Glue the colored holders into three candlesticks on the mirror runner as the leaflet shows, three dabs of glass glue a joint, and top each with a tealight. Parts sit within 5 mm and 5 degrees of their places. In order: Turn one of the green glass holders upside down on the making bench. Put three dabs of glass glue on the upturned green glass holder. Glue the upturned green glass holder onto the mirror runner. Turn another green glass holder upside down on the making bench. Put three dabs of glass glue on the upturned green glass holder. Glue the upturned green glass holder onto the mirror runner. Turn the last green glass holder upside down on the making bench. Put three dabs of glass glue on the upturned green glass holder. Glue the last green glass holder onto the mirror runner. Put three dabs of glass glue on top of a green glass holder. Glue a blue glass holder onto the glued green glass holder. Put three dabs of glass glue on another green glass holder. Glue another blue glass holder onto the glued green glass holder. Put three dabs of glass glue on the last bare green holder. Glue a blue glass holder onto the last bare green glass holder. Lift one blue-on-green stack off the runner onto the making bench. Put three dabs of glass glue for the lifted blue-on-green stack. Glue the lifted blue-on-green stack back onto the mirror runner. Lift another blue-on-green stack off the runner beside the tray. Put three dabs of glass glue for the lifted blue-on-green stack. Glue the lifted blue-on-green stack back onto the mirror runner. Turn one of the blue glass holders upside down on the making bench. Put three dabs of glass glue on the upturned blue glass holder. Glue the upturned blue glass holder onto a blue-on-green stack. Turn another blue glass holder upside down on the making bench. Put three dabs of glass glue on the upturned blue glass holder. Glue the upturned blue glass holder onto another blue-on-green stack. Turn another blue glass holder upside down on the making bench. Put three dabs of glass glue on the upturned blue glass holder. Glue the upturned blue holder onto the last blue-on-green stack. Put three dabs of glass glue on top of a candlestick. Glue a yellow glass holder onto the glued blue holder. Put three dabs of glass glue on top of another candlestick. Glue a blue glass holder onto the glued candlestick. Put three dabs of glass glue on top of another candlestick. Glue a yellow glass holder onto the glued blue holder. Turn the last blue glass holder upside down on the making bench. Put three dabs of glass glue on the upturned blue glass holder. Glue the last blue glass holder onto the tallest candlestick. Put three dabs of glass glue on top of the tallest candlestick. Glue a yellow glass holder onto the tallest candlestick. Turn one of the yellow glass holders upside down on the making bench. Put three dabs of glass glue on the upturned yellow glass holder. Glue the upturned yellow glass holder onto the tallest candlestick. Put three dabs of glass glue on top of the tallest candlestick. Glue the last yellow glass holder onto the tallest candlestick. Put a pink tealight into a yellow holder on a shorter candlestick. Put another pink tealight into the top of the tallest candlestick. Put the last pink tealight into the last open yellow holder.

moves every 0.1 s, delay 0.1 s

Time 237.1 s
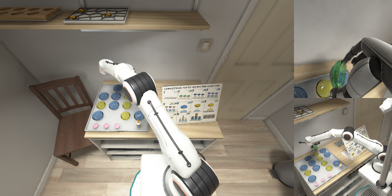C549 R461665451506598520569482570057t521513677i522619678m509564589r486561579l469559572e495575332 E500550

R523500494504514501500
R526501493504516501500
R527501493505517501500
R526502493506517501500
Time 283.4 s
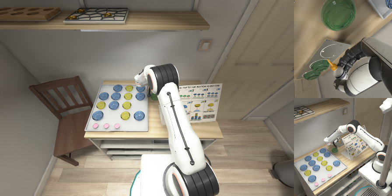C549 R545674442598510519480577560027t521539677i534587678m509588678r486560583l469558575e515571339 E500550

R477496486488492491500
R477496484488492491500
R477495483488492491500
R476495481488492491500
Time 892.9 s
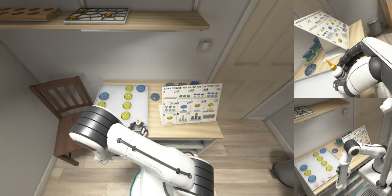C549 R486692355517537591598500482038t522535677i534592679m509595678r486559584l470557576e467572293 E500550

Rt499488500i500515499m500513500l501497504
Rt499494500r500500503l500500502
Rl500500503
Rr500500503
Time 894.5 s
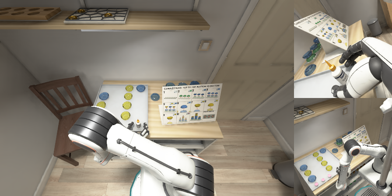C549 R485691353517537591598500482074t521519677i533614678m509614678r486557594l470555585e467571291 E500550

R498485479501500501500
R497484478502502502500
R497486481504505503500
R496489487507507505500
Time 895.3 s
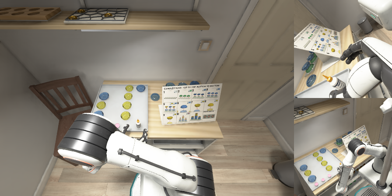C549 R482680340526527593594513470098t521507677i533626678m509626678r486557594l470555585e468566283 E500550

R497494495511511508500
R497494495511511508500
R496494496511511508500
R496493496512512508500
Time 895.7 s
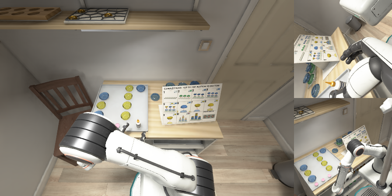C549 R481677338539515591586530458098t521507677i533626678m509626678r486557594l470555585e468567284 E500550

R496494496512512508500
R496494496511511508500
R495495494511511507500
R493496492512511506500
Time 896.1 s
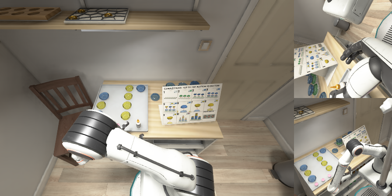C549 R480674335554505584572548451098t521507677i533626678m509626678r486557594l470555585e468568287 E500550

R493496492512512506500
R494496492511512506500
R494496492511512506500
R493496492512512506500
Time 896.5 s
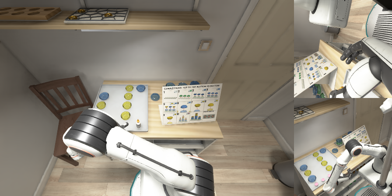C549 R477671331568497573558564449098t521507677i533626678m509626678r486557594l470555585e467570288 E500550

R493495493512512506500
R493495493511512506500
R493495493512512506500
R493496494512512505500
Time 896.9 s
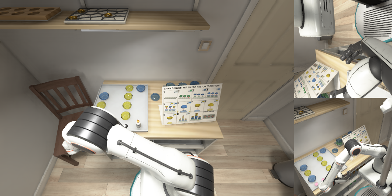C549 R474669327581492558542577452098t521507677i533626678m509626678r486557594l470555585e467570291 E500550

R492497496512512505500
R491497497512512505500
R491497498512512504500
R491497498512512504500
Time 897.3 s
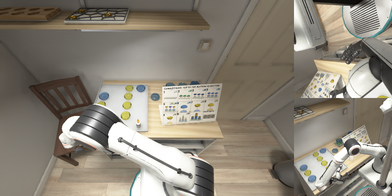C549 R471668324591489540527588461098t521507677i533626678m509626678r486557594l470555585e468571293 E500550

R490497498512512504500
R491496498512512504500
R492497500513512505500
R492497502513512505500
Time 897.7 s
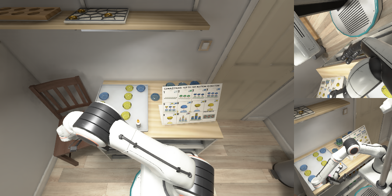C549 R467667322597489520516595474098t521507677i533626678m509626678r486557594l470555585e468572296 E500550

R492497505513511504500
R493498509513510504500
R494498512514510504500
R495498513514510504500
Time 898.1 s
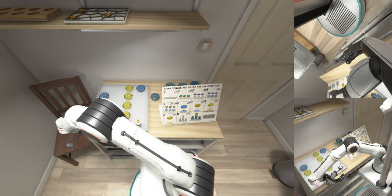C549 R463666323600494501506599492098t521507677i533626678m509626678r486557594l470555585e470571299 E500550

R496497514514510504500
R497497516514509504500
R499497519515508504500
R501498523516507504500
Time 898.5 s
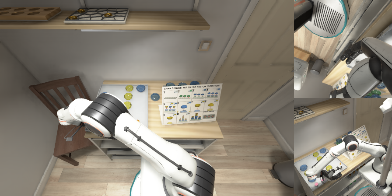C549 R460666329599501485501599513098t521507677i533626678m509626678r486557594l470555585e472570302 E500550

R503498528516506504500
R505499531516505504500
R506499528514504504500
R505499523512503503500
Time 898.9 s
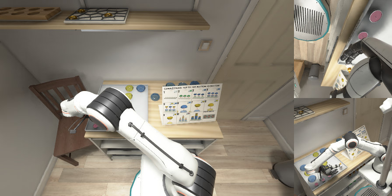C549 R461666341596512476498593537098t521507677i533626678m509626678r486557594l470555585e476567305 E500550

R504499515508502502500
R503500509505501502500
hold
R501499500
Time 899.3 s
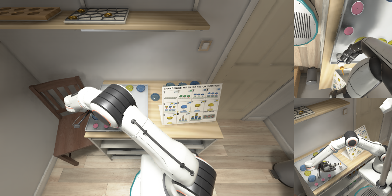C549 R462666348595519473497587549098t521507677i533626678m509626678r486557594l470555585e478566307 E500550

hold
hold
hold
hold
R502499504502500500500
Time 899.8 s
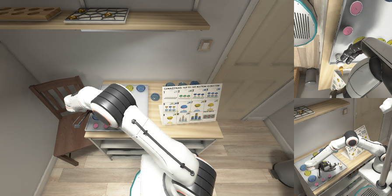C549 R462666348595519474496587549098t521507677i533626678m509626678r486557594l470555585e478566307 E500550

R504499511505500501500
R508499521508500503500
R512499530511500504500
R515498538514500504500
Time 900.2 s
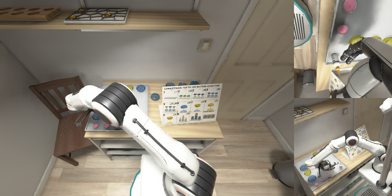C549 R464666353594522475495583555098t521507677i533626678m509626678r486557594l470555585e480565308 E500550

R516497543516499505500
R517496545517497506500
R518496546516496506500
R518496546515495506500
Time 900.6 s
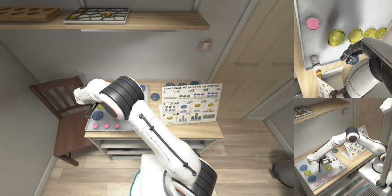C549 R470666372592534482489568572098t521507677i533626678m509626678r486557594l470555585e485561310 E500550

R518495547515493507500
R519496545514492508500
R520497543513491508500
R519498540512489509500
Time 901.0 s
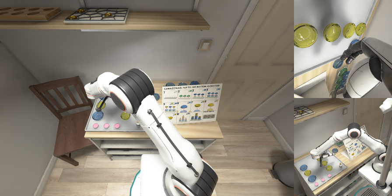C549 R478665393589545497477550584098t521507677i533626678m509626678r486557594l470555585e492556312 E500550

R517499537511488510500
R517501531509488511500
R518504525506489513500
R519507516504490514500
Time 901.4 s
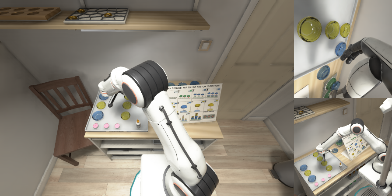C549 R485666411581555518459533585098t521507677i533626678m509626678r486557594l470555585e501550313 E500550

R519510510502492515500
R518512503500496516500
R519512500499501517500
R518511497498505516500
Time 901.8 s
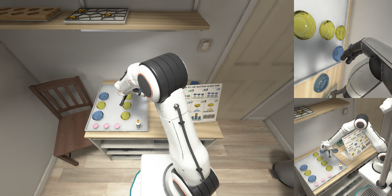C549 R491672417565571527445520581098t521507677i533626678m509626678r486557594l470555585e511545312 E500550

R516509497498507514500
R516506499499510513500
R516504500500513512500
R514502502500513511500
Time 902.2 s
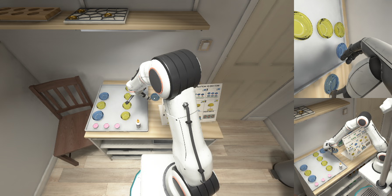C549 R498677416551584519450510586098t521507677i533626678m509626678r486557594l470555585e517543313 E500550

R514502503500514510500
R513501505501515509500
R513500506502515508500
R512499506502515508500
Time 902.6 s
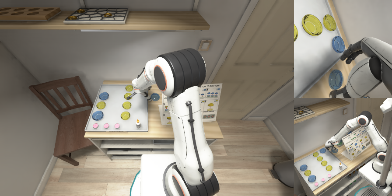C549 R503679417540591510469503595098t521507677i533626678m509626678r486557594l470555585e520543314 E500550

R512498507502515507500
R512498507502515507500
R512498507502515507500
R512498507502515506500
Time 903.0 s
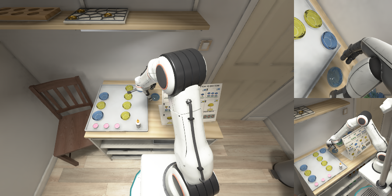C549 R507679420530595504492498600098t521507677i533626678m509626678r486557594l470555585e521544316 E500550

R512499507502515506500
R512498506502516506500
R512497506502516506500
R512498506503516506500
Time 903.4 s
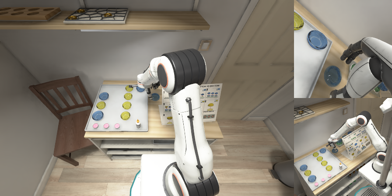C549 R512679423521598500516496599098t521507677i533626678m509626678r486557594l470555585e522545318 E500550

R511499506503515506500
R511499505502515506500
R511499505502516505500
R510499505502516505500
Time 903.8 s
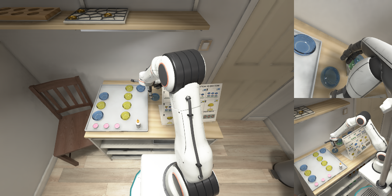C549 R516679426511599500540496592098t521507677i533626678m509626678r486557594l470555585e523547321 E500550

R510500505502515505500
R509503504501512504500
R507507502501509503500
R504512501501506502500
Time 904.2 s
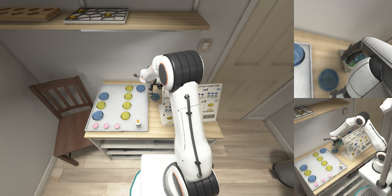C549 R519680428503600500559498580098t521507677i533626678m509626678r486557594l470555585e523549323 E500550

R502516500501503501500
R501516499
R501514499
R501510499
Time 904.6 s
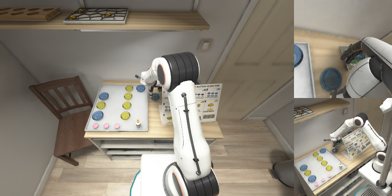C549 R520686429501600501564498577098t521507677i533626678m509626678r486557594l470555585e523552327 E500550

R500505499
R500502499
hold
hold
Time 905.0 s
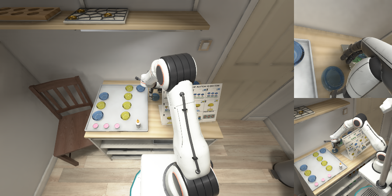C549 R520690429501600501564498577098t521507677i533626678m509626678r486557594l470555585e522554328 E500550

hold
hold
hold
R501498499
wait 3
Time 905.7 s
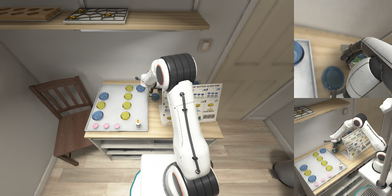C549 R520689429501600502564498577098t521507677i533626678m509626678r486557594l470555585e522554328 E500550

R501502499
R501506499499500501500
R500510499
R500512499
R500512499
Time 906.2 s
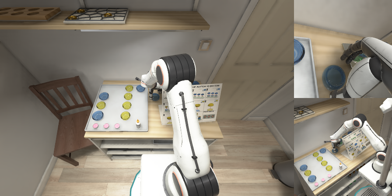C549 R520692429500600500564499577098t521507677i533626678m509626678r486557594l470555585e522555330 E500550

R500511499
R501508499
R501506499
R501504499
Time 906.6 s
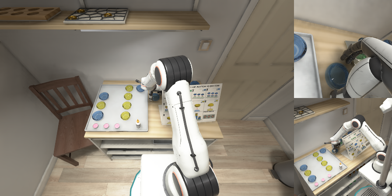C549 R520697429501600500564499577098t521507677i533626678m509626678r486557594l470555585e521558332 E500550

R500502499
hold
hold
R501499499
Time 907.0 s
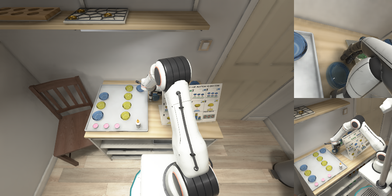C549 R520699429501600501564499577098t521507677i533626678m509626678r486557594l470555585e521559333 E500550

hold
hold
hold
R500498500
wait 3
Rt500506500i500495500m500495500
hold
Ri500495500m500495500
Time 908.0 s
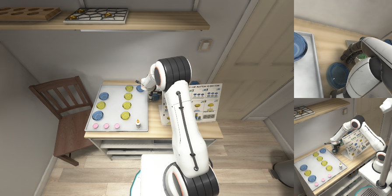C549 R520698429501600501564499577096t521508677i533625678m509625678r486557594l470555585e521559333 E500550

Rt500504500i500495500m500495500
Rt500504500i500495500m500495500
Rt500504500i500495500m500495500
Rt500499500i500495500m500495500
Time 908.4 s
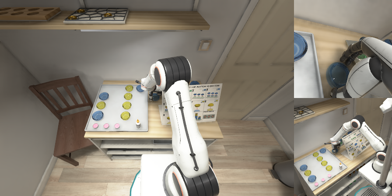C549 R520699429501600501564499577082t521514677i533618678m509618678r486557594l470555585e521559333 E500550

Ri500495500m500495500
Rt501500500i501500500m500499500
Rt501507500i500499500m500499500r500500499l500500499
Rt501512499i500498499m500498499r500500496l500500496
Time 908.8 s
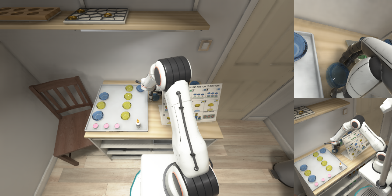C549 R520698429501600501564499577079t521514677i534614678m509614678r486557594l470555585e521559333 E500550

Rt500514499i499495499m500495498l501501496
Rt500512499i499494499m500494498r500500496l501501496
Rt500512499i499491500m500492499r500500496l501501496
Rr500500496
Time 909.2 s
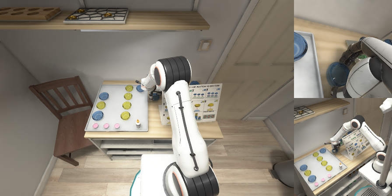C549 R520699429501600501564499577076t521517676i534614678m509614677r486557589l470556580e521559333 E500550

Ri500492500r500501496l500501497
Rt500513499r500501496l500501497
hold
Rr499501496l500501497
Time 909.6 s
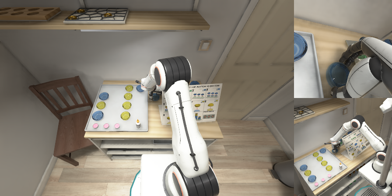C549 R520699429501600501564499577075t521516676i534613678m509613678r486558584l470558575e521559333 E500550

R501498499
R501497499
R500495499t501513499r500502498l500501499
R500491499
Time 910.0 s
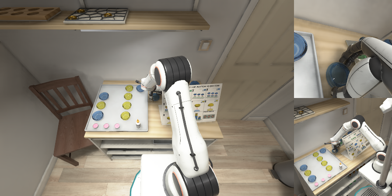C549 R520698429501600501564499577075t521516676i534613678m509613678r486558581l469559573e521558332 E500550

R500486499
R501481500r499502499
R504478501
R508476502
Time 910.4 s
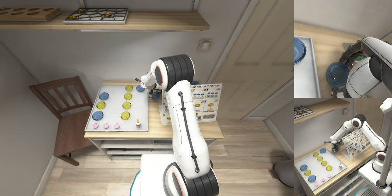C549 R520692429501600501564499577075t521516676i534613678m509613678r486561579l469560572e522556330 E500550

R516475505
R526474508
R533474511
R534476513
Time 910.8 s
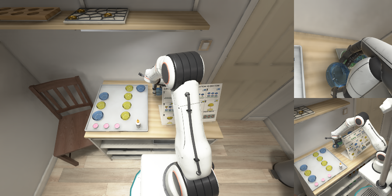C549 R528682432501600501564499577075t521516676i534613678m509613678r485561579l469560572e526551327 E500550

R535479514
R537482515
R540486514
R541490513
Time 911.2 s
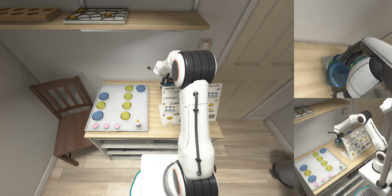C549 R543674439500600500564500577075t521516676i534613678m509613678r485561579l469560572e533549326 E500550

R542493513
R542495512
R542498511
R543501510
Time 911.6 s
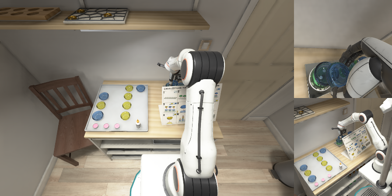C549 R562672444500600500564500577075t521516676i534613678m509613678r485561579l469560572e541551328 E500550

R542502509
R538503507
R530504506
R520507504
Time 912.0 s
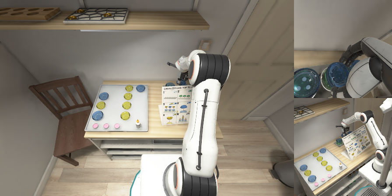C549 R579673448500600500564500577075t521516676i534613678m509613678r485561579l469560572e548555332 E500550

R510508502501501499500
R503509501
R500507500
R499503500
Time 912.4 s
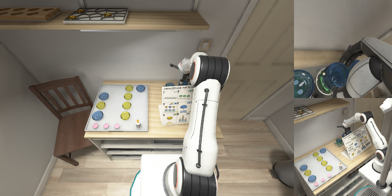C549 R583678450500600500565500576075t521516676i534613678m509613678r485561579l469560572e551558334 E500550

R500501499
hold
Rt502513499i499493499
hold
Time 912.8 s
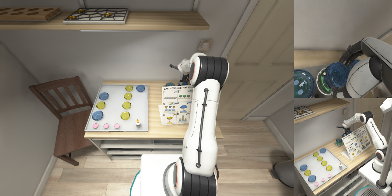C549 R583679450501600501565499576075t521516676i534613678m509612678r485561579l469560572e551559335 E500550

hold
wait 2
R499499499
hold
hold
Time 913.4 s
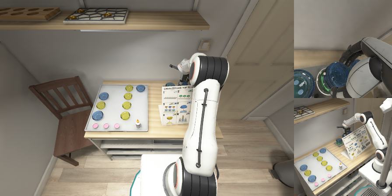C549 R583679450501600501565499576075t522516676i534613678m509612678r485561579l469560572e551559335 E500550

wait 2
R499500500
R499502500
R499502499
R500502499
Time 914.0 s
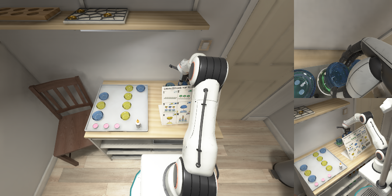C549 R582680450501600501565499576075t522516676i534613678m509612678r485561579l469560572e550560335 E500550

R500501500t500514499
R501501500
R501501499
hold
